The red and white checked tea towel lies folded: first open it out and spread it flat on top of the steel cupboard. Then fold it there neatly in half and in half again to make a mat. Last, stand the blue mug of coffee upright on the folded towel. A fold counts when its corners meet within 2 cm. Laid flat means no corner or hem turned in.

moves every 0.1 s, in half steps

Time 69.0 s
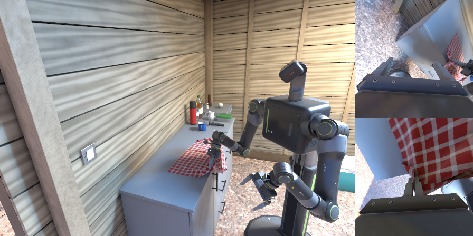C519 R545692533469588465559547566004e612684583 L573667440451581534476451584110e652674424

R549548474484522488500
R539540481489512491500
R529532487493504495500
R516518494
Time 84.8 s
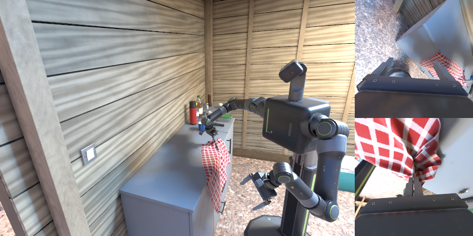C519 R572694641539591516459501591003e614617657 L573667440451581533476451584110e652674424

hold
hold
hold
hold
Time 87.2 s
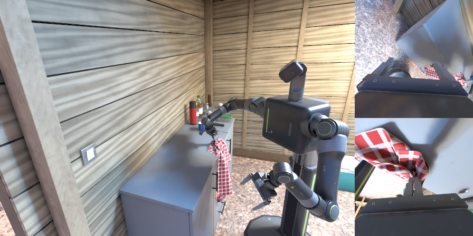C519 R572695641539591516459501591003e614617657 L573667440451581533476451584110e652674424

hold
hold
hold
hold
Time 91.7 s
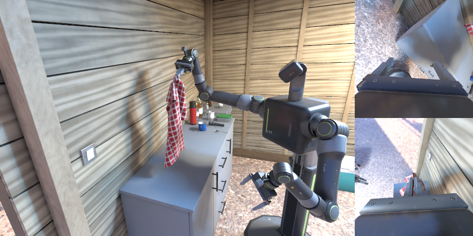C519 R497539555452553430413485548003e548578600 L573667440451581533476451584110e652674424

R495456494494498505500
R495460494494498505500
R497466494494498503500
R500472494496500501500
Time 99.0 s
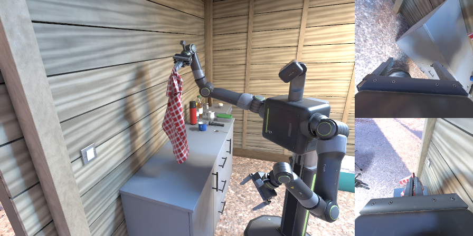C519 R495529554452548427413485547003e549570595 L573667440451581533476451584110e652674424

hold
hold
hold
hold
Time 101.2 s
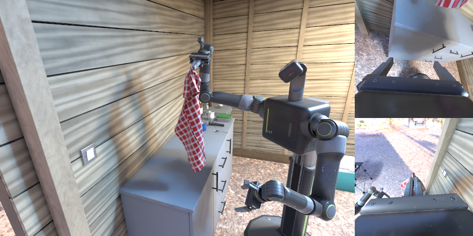C519 R519525521455538419411490545003e544575579 L566677448456568558547462580110e652677429

R551490435490496501500 L489516515497540532500
R550490436490498501500 L489516515496536531500
R545492443493498501500 L489514512497530530500
R541492450494496500500 L491512511497526527500
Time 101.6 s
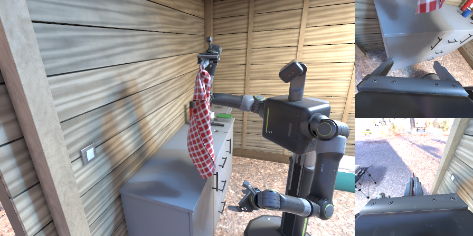C519 R530523505456532416410493544003e544576568 L563681451459558570576480562110e651677431

R538492455494498500500 L494512511498520521500
R535492461496498501500 L495510510498516518500
R530494468496498501500 L497508508499514517500
R527494470 L495506510501512513500
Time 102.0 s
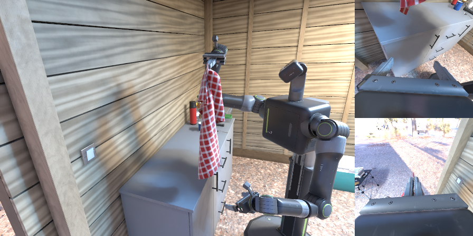C519 R537522496457529414410494543003e545575558 L562684453460553575585492551110e650677432

R524494473497500500500 L494506508499508511500
R521494476497498500500 L497506506500506508500
R519496480 L500506506500506506500
R518496484499500501500 L498504507500506506500
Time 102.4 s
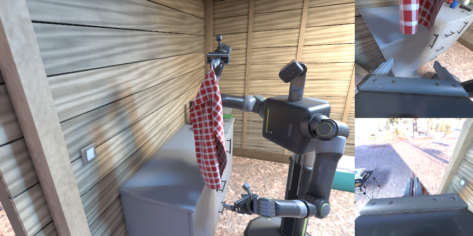C519 R541521491458528414410495542003e546575552 L560685454461551577588497547110e649677433

R516496485 L497502506500504506500
R515496487497500500500 L498502504500502506500
hold
R506498500
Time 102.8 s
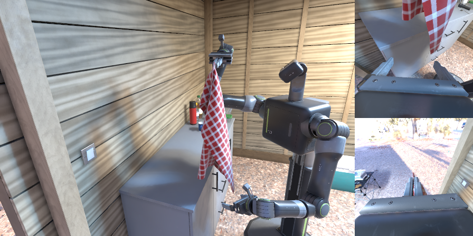C519 R543521488458527413410496543003e547575548 L560686454461550577589500545110e649677434

hold
hold
hold
hold
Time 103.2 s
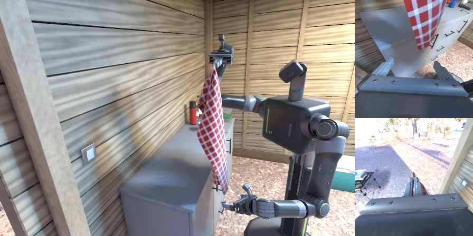C519 R543521488458527413410496543003e547575548 L560686455461550577589500545110e649677434

R503500503
R501500504 L501498504
hold
hold
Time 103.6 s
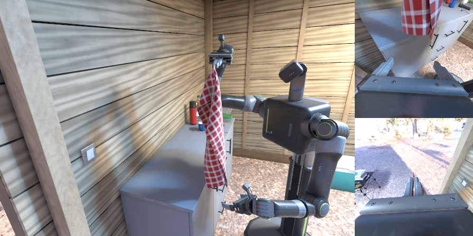C519 R543521488458527413410496543003e547575548 L560686455461550577589500545110e649677434

hold
hold
hold
hold
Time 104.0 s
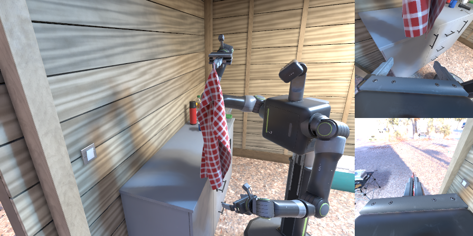C519 R543521488458527413410496543003e547575548 L560686455461550577589500545110e649677434

hold
hold
hold
hold
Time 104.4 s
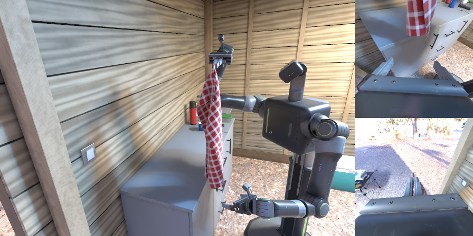C519 R543521488458527413410496543003e547575548 L560686455461550577589500545110e649677434

hold
hold
hold
hold
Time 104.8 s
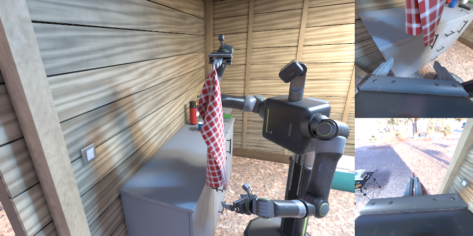C519 R543521488458527413410496543003e547575548 L560686455461550577589500545110e649677434

hold
hold
hold
hold
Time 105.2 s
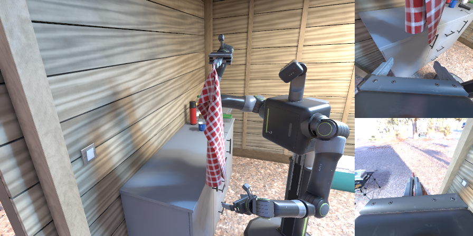C519 R543521488458527413410496543003e547575548 L560686455461550577589500545110e649677434

hold
hold
hold
hold
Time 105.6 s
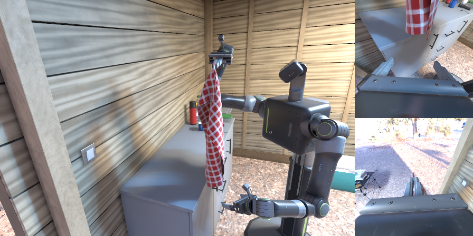C519 R543521488458527413410496543003e547575548 L560686455461550577589500545110e649677434

hold
hold
hold
hold
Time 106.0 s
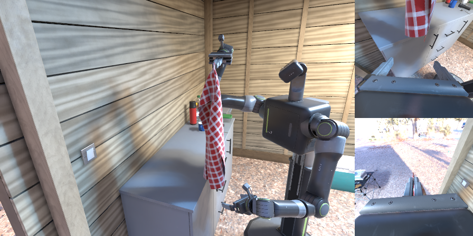C519 R543521488458527413410496543003e547575548 L560686455461550577589500545110e649677434

hold
hold
hold
hold
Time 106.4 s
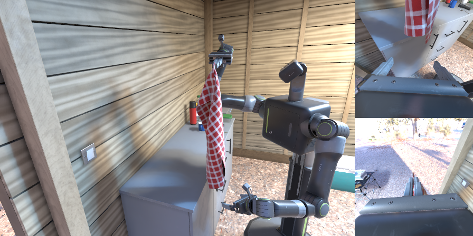C519 R543521488458527413410496543003e547575548 L560686455461550577589500545110e649677434

hold
hold
hold
hold
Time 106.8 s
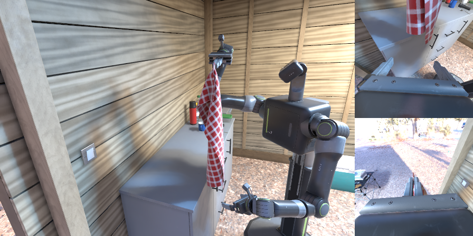C519 R543521488458527413410496543003e547575548 L560686455461550577589500545110e649677434

hold
hold
hold
hold
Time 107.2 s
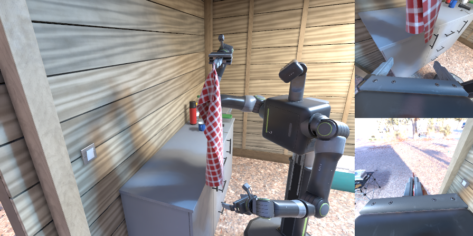C519 R543521488458527413410496543003e547575548 L560686455461550577589500545110e649677434

hold
hold
hold
hold
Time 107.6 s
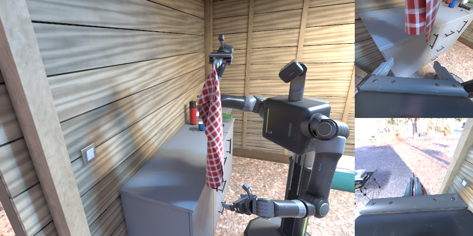C519 R543521488458527413410496543003e547575548 L560686455461550577589500545110e649677434

hold
hold
hold
hold
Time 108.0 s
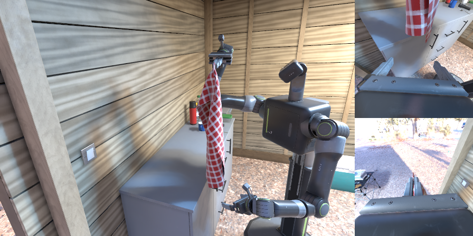C519 R543521488458527413410496543003e547575548 L560686455461550577589500545110e649677434

hold
hold
hold
hold
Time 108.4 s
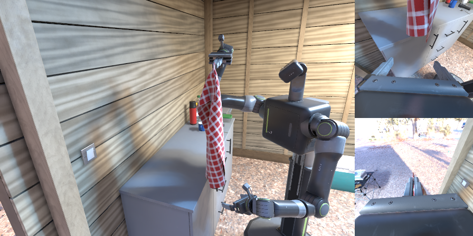C519 R543521488458527413410496543003e547575548 L560686455461550577589500545110e649677434

hold
hold
hold
hold
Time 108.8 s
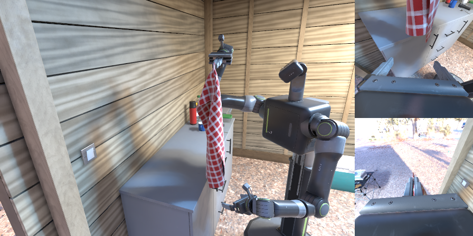C519 R543521488458527413410496543003e547575548 L560686455461550577589500545110e649677434

hold
hold
hold
hold
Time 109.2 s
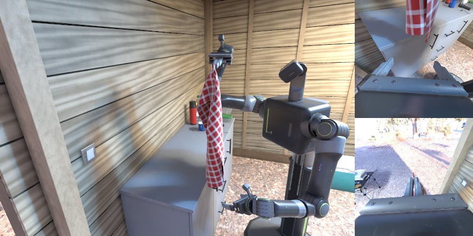C519 R543521488458527413410496543003e547575548 L560686455461550577589500545110e649677434

hold
hold
hold
hold
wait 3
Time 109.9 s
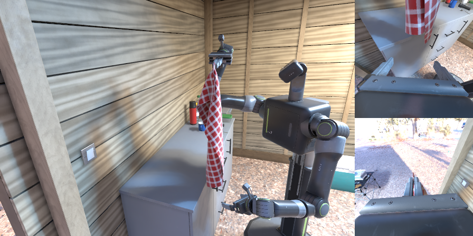C519 R543521488458527413410496543003e547575548 L560686455461550577589500545110e649677434

L501502531510510502460
L500508559521520505460
L498508566528524510460
L500506562529524511500
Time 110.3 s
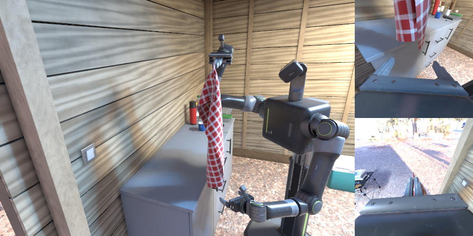C519 R543521488458527413410496543003e547575548 L559688467471534590595498531097e645678440

L500506554525520510460
L502506544521514508460
L502504536517510507469
L501500528510506505500
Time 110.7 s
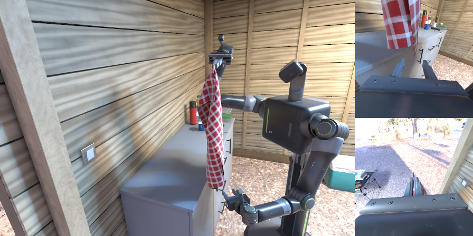C519 R543521488458527413410496543003e547575548 L559689476479518596598500521045e641678445

L502500517504504502500
hold
hold
hold
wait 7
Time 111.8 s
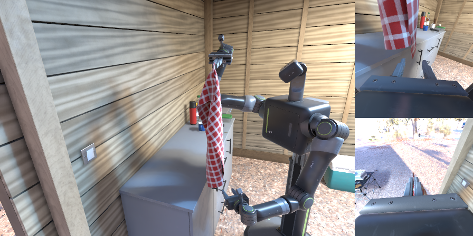C519 R543521488458527413410496543003e547575548 L559689477480517597598500520045e640678447

hold
hold
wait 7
L498502521
L492504539
